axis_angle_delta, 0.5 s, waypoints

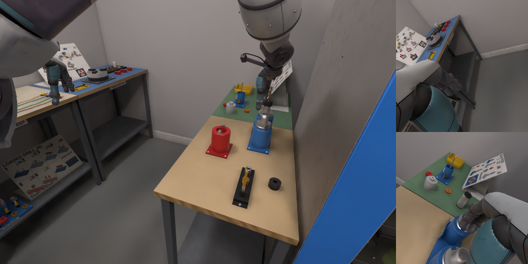R 496 -900 234, 0 1 -100, 83 -56 -1, 85, tips 21 5 153, 34 110 155, 9 111 154. L 589 -117 272, 0 0 -100, -100 0 0, 119, tips 21 13 152, 30 -130 154, 6 -130 154. Base. Camera -214 -481 538, 84 -18 -51, -20 -98 2

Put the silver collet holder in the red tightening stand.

right position: 0.0 -3.9 -0.2; rotation: -0.01 0.02 -1.00 31.3; gripper: 8.5; thumb: 0.0 -0.1 0.0; index: 0.1 0.1 0.0; middle: 0.0 0.0 0.0
left position: 0.1 0.0 0.0; rotation: -0.83 0.55 -0.01 0.1
base: 0.0 0.0 0.0
